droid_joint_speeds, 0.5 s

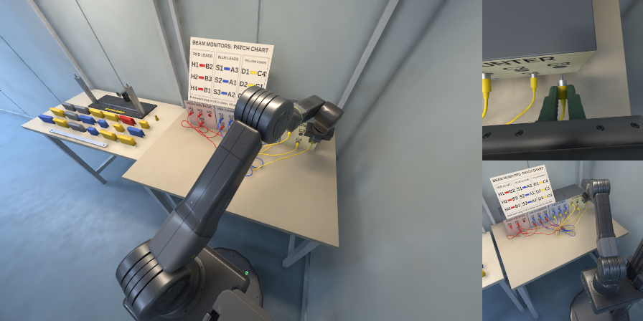R joints 100 63 40 12 54 -28, -99 -768 960, 10 -40 -91, -97 -24 0, 13. Torso joints 494. Base. Head -57 50. Camera -130 -69 1531, 35 -54 -77, -84 -54 0

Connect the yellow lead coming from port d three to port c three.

[-0.01, 0.05, -0.10, -0.01, 0.04, 0.03, 1.00, 0.000, 0.000, 0.000, 0.000, 0.00, 0.00]
